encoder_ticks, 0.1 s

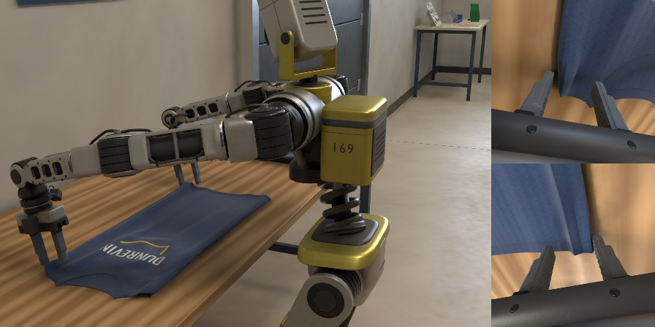R joints 80 32 -99 41 -82 88 -79, 536 -337 833, -24 0 -97, 97 -3 -24, 50. L joints 81 23 -104 34 -78 87 -81, 555 289 833, -24 1 -97, -97 3 24, 50. Torso joints 408. Base. Camera -386 1328 1457, 38 -88 -29, -92 -40 -1
2959,2412,918,2519,1113,3045,1146,50,2973,2305,863,2431,1162,3040,1121,50,408,0,0,2048

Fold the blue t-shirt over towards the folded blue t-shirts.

2979,2432,921,2560,1108,3045,1167,50,2995,2328,865,2479,1157,3039,1145,50,408,0,0,2048
